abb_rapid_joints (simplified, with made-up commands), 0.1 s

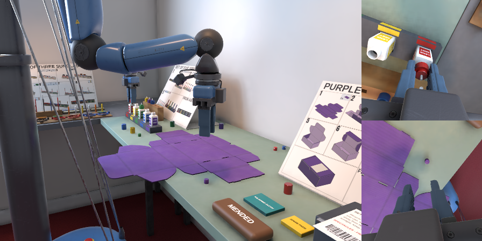R joints 37 -5 105 0 -100 13, 337 -412 147, 0 0 -100, -77 -64 0, 30. L joints 34 6 83 0 -89 156, 404 430 93, 0 0 -100, -16 99 0, 23. Torso joints 793. Base. Camera -81 -1070 366, 44 86 -24, 89 -46 -1
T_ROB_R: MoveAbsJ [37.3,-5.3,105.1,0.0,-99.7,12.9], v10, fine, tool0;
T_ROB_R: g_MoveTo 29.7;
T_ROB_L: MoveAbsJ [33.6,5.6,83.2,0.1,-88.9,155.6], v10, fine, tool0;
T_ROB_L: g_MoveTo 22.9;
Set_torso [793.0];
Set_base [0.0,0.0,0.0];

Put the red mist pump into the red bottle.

T_ROB_R: MoveAbsJ [37.2,-5.2,105.1,0.0,-99.7,12.9], v10, fine, tool0;
T_ROB_L: MoveAbsJ [33.6,5.6,83.0,0.1,-88.7,136.9], v10, fine, tool0;
T_ROB_L: g_MoveTo 0.0;
Set_base [0.0,0.2,0.0];
